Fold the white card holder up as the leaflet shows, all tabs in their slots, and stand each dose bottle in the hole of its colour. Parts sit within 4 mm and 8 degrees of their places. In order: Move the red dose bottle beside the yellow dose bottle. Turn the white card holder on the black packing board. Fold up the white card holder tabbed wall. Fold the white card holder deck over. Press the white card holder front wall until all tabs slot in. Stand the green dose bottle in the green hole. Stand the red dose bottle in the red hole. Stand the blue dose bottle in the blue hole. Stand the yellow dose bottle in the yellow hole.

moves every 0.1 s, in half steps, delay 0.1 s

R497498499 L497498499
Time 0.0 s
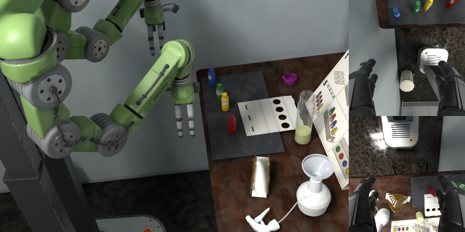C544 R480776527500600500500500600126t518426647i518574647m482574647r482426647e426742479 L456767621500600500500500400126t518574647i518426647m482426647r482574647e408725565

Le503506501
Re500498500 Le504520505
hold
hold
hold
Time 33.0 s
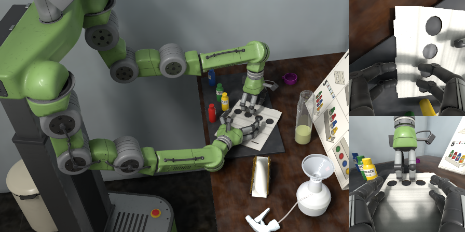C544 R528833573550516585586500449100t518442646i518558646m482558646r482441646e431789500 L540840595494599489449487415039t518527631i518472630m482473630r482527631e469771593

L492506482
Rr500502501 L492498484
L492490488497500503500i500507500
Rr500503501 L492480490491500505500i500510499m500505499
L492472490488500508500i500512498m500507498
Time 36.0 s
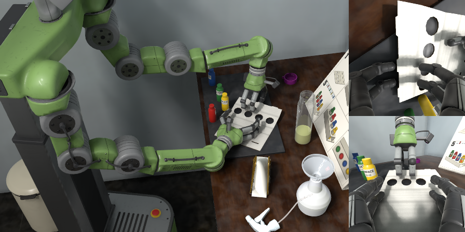C544 R528833573550516585586500449099t518442646i518558646m482558646r482441646e432788501 L540838595488597479450476417042t518529631i518471631m482471630r482529631e473771596

hold
Rm500503500
L503502501
hold
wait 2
Rr500507501 L497504492
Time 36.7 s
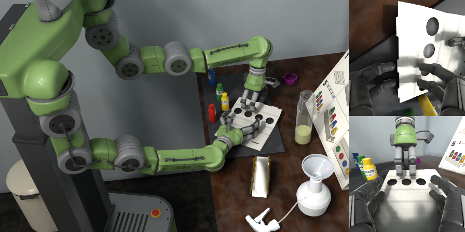C544 R528833573550516585586500449099t518442646i518558646m482558646r482442647e432788501 L540839595488597479450476417042t518529631i518471631m482471630r482529631e473771596

R494522500 L492504484
R496504501 L491504480502500499500
R499486503m500502500 L490502482504500499500
R502474506r500506501 L492500488
R503470509m500499500r500501500 L494500494500500500500
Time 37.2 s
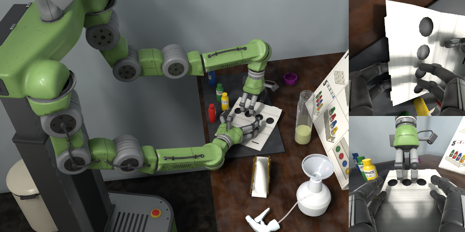C544 R528832573550518585586501449099t518442646i518558646m482560646r482447647e431787500 L539839591489598481450478416042t518529631i518471630m482471630r482529631e470773594

R509482527m500498500r500496499
R516494541r500494499 L496500499
R515514531
R506532511 L497500499
R497542499 L496494495505500496500
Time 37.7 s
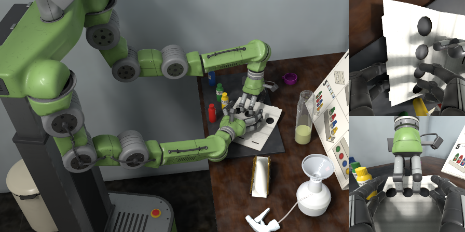C544 R532831580550518585586500449099t518442646i518558646m482559646r482443647e435786504 L539839591489597481450478416041t518529631i518472630m482471630r482529631e470773594

R495540497 L492486490511500494500m500500501
R490540495 L490478482514500491500
L488476477512500492500
Rr500502501 L486484471509500495500i500505498m500505498e474512479
R491542499e503502503 L485492469508500497500e475516481
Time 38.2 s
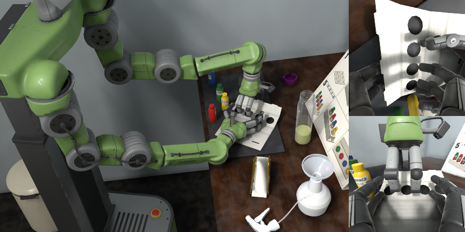C544 R532832580550515585586500449099t518442646i518558646m482557646r482440646e437788504 L536835588495599489449488415048t518529631i518465633m482465633r482529631e464775591

Rr500503501 L482502466508500497500i500509497m500509497
L483508468509500495500i500511497m500511497
Rr500504501 L486516471i500512496m500512496
L489524474i500511496m500512496
Rm500502500r500505501 L494528483i500509497m500510497
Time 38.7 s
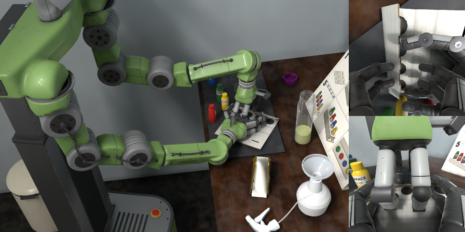C544 R532833580550515585586500449099t518442646i518558646m482558646r482440646e438787505 L532837582498600495449495414041t518529631i518471630m482470630r482529631e458779586

L499524490497500503500
L499516496i500501501m500503500
Rm500502501r500505502 L499512498498500501500i500499502m500500502
R491536497 Li500498503m500498503
L499508498i500497504m500497504
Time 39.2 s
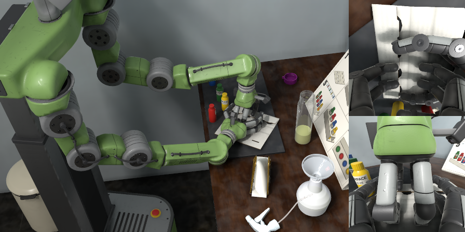C544 R532833580550515585586500449099t518442646i518558646m482558647r482441647e438787505 L532840580498600495449494414036t518529631i518477627m482477627r482529631e458780586

Rr500505501 L504494507501500502500i500496504m500496504
L511478520i500495504m500495504
L523470537498500501500i500495503m500495503
Rm500502499 L530472545496500501500i500495502m500495502
L526472540495500504500i500498500m500497500
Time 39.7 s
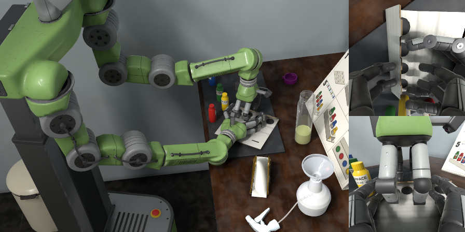C544 R532833580550515585586500449099t518442646i518558646m482558647r482441647e438787505 L535835585497600494449494414041t518529631i518472632m482472632r482529631e460778587

L518472530493500504500i500500499m500499499
L511482515i500501498m500501498
Rr500506500 Lm500501499
hold
hold
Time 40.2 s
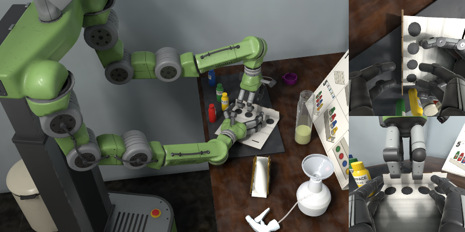C544 R532833580550515585586500449099t518442646i518558646m482558647r482441646e438787505 L538830590495599491449490414042t518529631i518471631m482471631r482529631e465773590

Rr500507501
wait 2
L502504499
hold
Rm500501500 L503502501
hold
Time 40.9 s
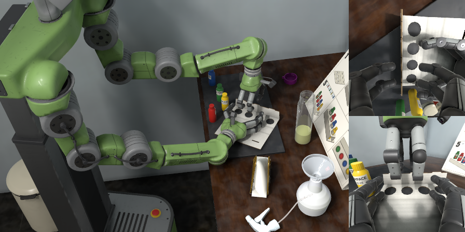C544 R532833580550515585586500449099t518442646i518558646m482558646r482441646e438787505 L538830589495600491449490414042t518529631i518471630m482471631r482529631e465773590

R491532497r500508502 L503500501498500501500t500503500i500497500m500497500r500503500
R494510500 L499496498489500506500t500506505i500492507m500492507r500508507
R495488504 L496490495481500513500t500510511i500486514m500487514r500513514
R496478501 L496488495477500514500t500512514i500487514m500487514r500513514
R493474492m500499500 L494490494477500512500t500509510i500492509m500492509
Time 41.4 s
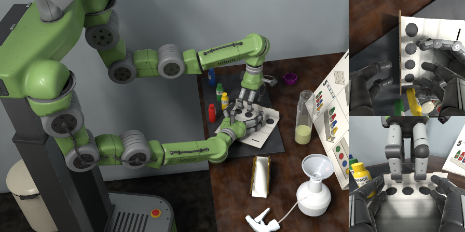C544 R532832581550518585586501449099t518442646i518558646m482560646r482447648e436787504 L538829589490598482450479416061t518537639i518460641m482460641r482540641e467770592

R478482467r500496499 L489500491485500507500
R468494448m500499500r500494498 L488514489493500504500t500503502
R474512460m500499500 L490524489t500501500
R490524482r500496499 L494526489t500501500
R499532498r500498500 L494516487
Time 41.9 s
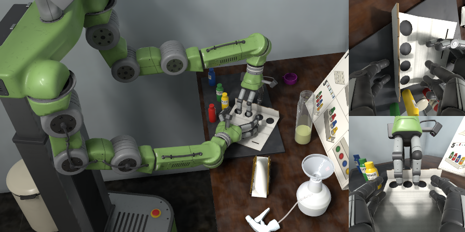C544 R527831573550518585586500449099t518442646i518558646m482559646r482443646e429787500 L536832586485595473451469418074t518545647i518455646m482455647r482545646e470768594

R500532500 L493502485
R497526499 L490490484
R493526498 L492480488
Rr500502501 L491474486e492494494
L490472484i500503500m500503500e491496492
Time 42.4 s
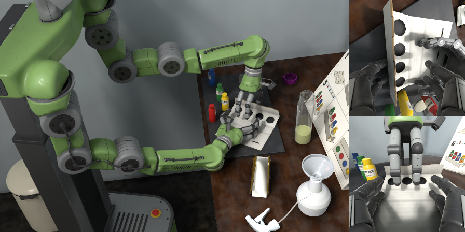C544 R528833573550516585586500449099t518442646i518558646m482557646r482441646e431789501 L534830583485595473451470418077t518545647i518452646m482452647r482545646e468769592

L487472481i500504500m500504500
Rr500503501 L486474477i500506500m500506500
Rm500502500 L484480472
L483488470i500507501m500507500
Rr500504501 L483494468i500508501m500507500
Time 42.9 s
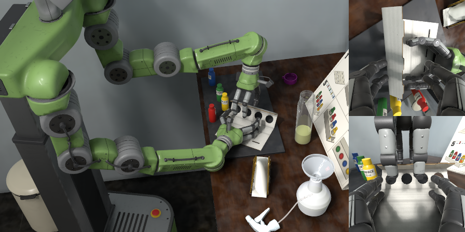C544 R528833573550516585586500449099t518442646i518558646m482557646r482441646e432788500 L531823578486595474451470418077t518545647i518452646m482452646r482545646e465767590

L484502472m500507500
Rm500502500 L495506491i500506500m500506500
L506516511
Rr500504501 L512524523
Rm500503500 L512530523
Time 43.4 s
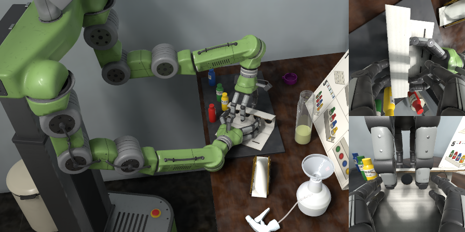C544 R528833573550516585586500449099t518442646i518558646m482557646r482441646e432789501 L530825575485595473451469418072t518545647i518457647m482458646r482545646e463767589

Rr500505501 L511530520i500501500m500501500
Rm500503501r500505502 L509528514
L505516509i500499500m500499501
Rm500503500 L501506504i500497500m500497500
Rr500505501
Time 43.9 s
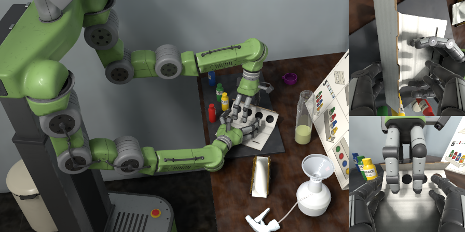C544 R528833573550516585586500449099t518442646i518558646m482557648r482441647e431789500 L531831579484595473451469418071t518545647i518458647m482458647r482545646e466770591

Rr500506501
hold
Rm500504499 Li500499500
hold
L501500502
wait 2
Rr500506500
hold
R496514499
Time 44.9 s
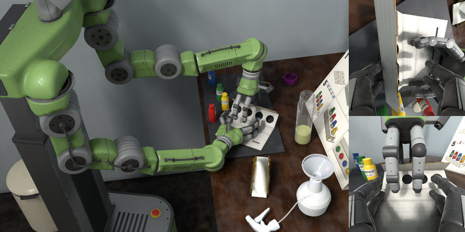C544 R528833573550516585586500449099t518442646i518558646m482558647r482442647e432789500 L531831579485595473451469418074t518545647i518455647m482455646r482545646e465770591

R496492501m500503499 L502502499
R498480501 L502504499
R499474498
R488480483m500499500r500498500 L497498499
R471490459m500497501r500496500e470496480 L497498499e502502499
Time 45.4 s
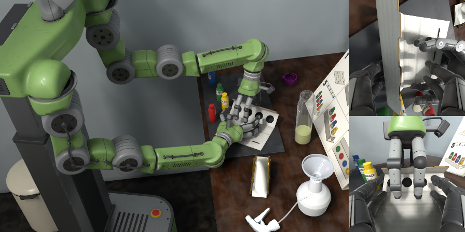C544 R528830573550518585586500449099t518442646i518558646m482561646r482447647e430787500 L532832579484595473451469418074t518545647i518455647m482455646r482545646e465770591

R461496439r500495500 L499500498
R459498434
R470508447 L500502500
R485518473 L500500500
R496530493 L497502492
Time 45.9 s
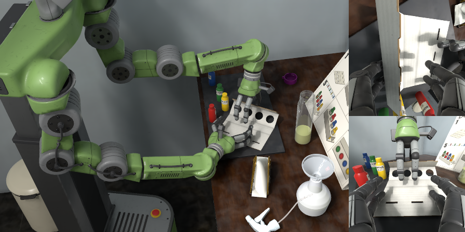C544 R520830559550518584586500449100t518442646i518558646m482558647r482442647e419787494 L532832579484595473451469418074t518545647i518455647m482455646r482545646e466771591

R500538500 L491504480
R499532498 L484506472
R493530498 L480506471
Rr500503500 L483504476
Rm500502499 L489500480
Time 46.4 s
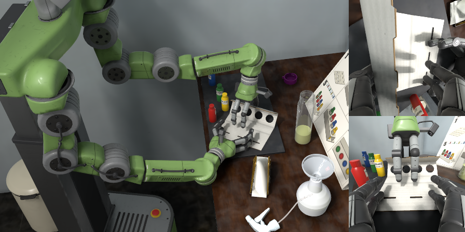C544 R520833559550516585586500449100t518442646i518558646m482557647r482440646e422789494 L529833574485595473451469418075t518545647i518455647m482455646r482545646e463772589

L490496482
Rr500504501 L490486482i500502500
Rm500503500r500505501 L490480484i500505500
L492478484m500507501
Rr500506501 L492478482i500510500m500509501
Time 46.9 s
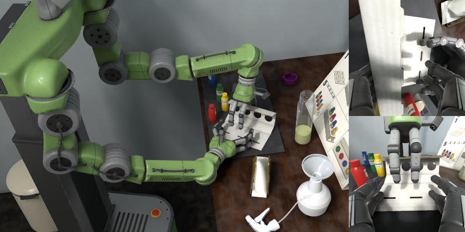C544 R521833559550516585586500449099t518442646i518558646m482557646r482440646e422789494 L527830571485595474451470418081t518545647i518448646m482448646r482545646e460771587

Rm500504500r500506502 L489480480i500511500m500511501
Rr500506502 L495488491i500512500m500512501
Rr500507502 L508500510i500512500m500512500
L517506526i500511500m500510500
L520504533m500508500
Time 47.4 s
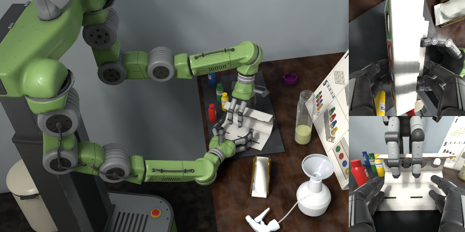C544 R520833559550516585586500449099t518442646i518558646m482557647r482441646e422790495 L527827570485595474451470418073t518545647i518456646m482456647r482545646e460769587

L515500527m500505500e514504510
Rr500507501e500502500 Li500502500m500502500
Rm500504499 L503500503m500497500
Rr500508501 Li500498500m500495500
Lm500494500
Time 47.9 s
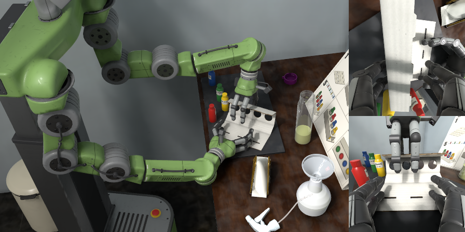C544 R520833559550516585586500449099t518442646i518558646m482558647r482441646e422789494 L529827574485595473451469418068t518545647i518461646m482460647r482545646e463769589

Li500497501
Rm500504500r500508502 Li500497501
Li500496500
Rr500509502 Lt500504501i500493501m500495501r500504502
Lt500513502i500485501m500486502r500514502
